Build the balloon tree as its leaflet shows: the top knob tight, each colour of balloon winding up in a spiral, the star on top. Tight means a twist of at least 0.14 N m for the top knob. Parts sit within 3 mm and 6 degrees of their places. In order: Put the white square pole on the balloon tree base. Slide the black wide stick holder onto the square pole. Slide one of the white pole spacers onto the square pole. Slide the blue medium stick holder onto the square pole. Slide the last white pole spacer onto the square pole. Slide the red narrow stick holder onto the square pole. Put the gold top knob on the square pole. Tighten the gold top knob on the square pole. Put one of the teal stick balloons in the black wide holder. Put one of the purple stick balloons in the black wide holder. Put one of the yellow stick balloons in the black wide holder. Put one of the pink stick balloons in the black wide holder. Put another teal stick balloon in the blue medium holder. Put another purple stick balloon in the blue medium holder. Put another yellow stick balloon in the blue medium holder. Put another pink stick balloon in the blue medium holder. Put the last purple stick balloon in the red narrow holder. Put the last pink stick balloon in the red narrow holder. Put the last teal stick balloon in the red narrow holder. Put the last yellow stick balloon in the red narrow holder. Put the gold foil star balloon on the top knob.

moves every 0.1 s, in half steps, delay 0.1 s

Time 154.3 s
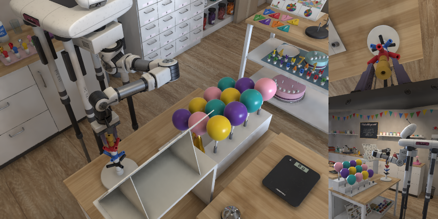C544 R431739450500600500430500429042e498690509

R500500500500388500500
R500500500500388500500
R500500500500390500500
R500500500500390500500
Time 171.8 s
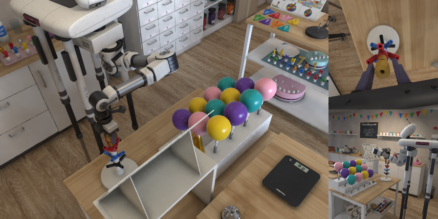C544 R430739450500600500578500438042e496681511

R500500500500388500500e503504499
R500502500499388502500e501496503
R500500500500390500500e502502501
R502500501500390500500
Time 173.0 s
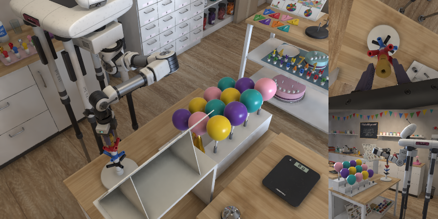C544 R430739449500600500513500599042e496681511

hold
hold
hold
R500500500500500500495
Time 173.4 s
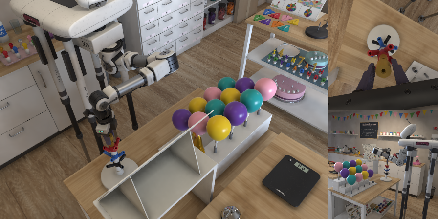C544 R430739449500600500513500599037e496681511

hold
R500500500500500500495
hold
R500500500500500500495
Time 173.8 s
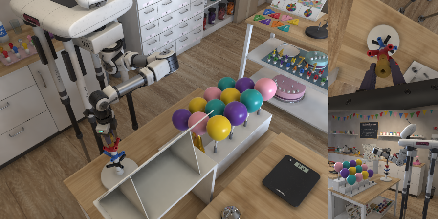C544 R430739449500600500513500599029e496681511

hold
R500500500500500500495
R498502499
R498504499500504500500
R500506500500524500500
R500506500500544500500
R500506500500556500500
R500506500500558500500
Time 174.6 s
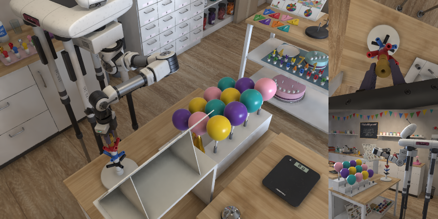C544 R430739449500600499529500596029e497682511

R500506500500560500500
R500506500500560500500e503526492
R500506500501558498500
R500506500501558498500
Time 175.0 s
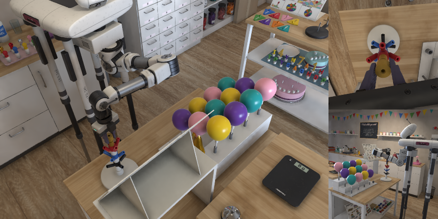C544 R430739449500600499565501576029e497686510

R500506500500558500500
R500506500500560500500
R500506500500560500500
R500504500500558500500
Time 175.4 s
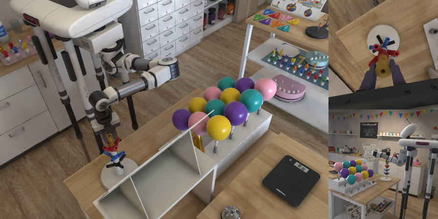C544 R430739450500600499590500543029e498689509

R500504500500558500500
R500504500500560500500e502524494
R502504501500560500500
R502504501500558500500
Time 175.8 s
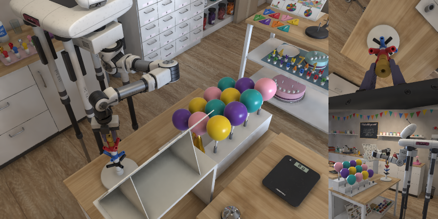C544 R430739450500600500600500502029e498692508

R500504500501558498500
R500504500501558498500
R502504501500558500500
R503504499500560500500e502496504
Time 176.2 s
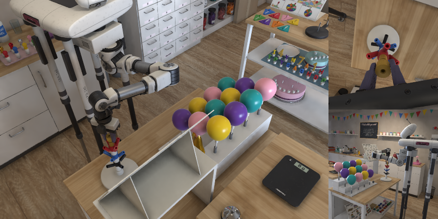C544 R430739450500600500592500462029e498695507

R503504499500560500500e499484504
R503504499500558500500
R502504501500558500500
R503504499501558498500
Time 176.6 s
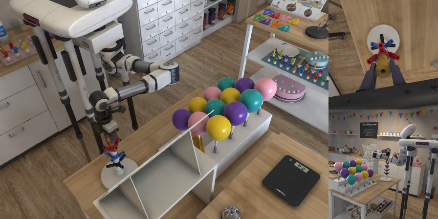C544 R430739450499600500569500427029e498694508

R503504499501558498500
R503504499500558500500
R503504499500560500500e500502500
R503504499500560500500e500478507
